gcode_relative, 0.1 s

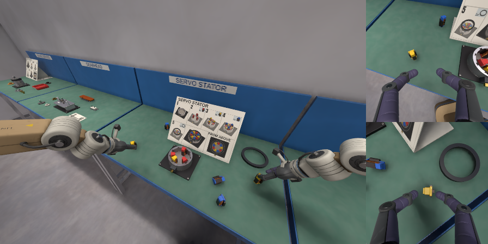R 400 -383 89, 40 18 -90, 41 -91 0, 36, tips 0 -27 146, 0 26 147. L 526 258 151, 65 -11 -75, -17 -99 0, 38, tips 0 28 146, 0 -27 146. Base. Head -1 37. Camera 105 -3 612, 80 -2 -60, -2 -100 0

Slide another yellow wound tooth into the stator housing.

T1 G91 G1 X2.5 Y0.4 Z-8.3 A0.0 B0.1 C-0.2 S36.4
T2 G91 G1 X0.0 Y0.0 Z0.0 A0.0 B0.0 C0.0 S38.6
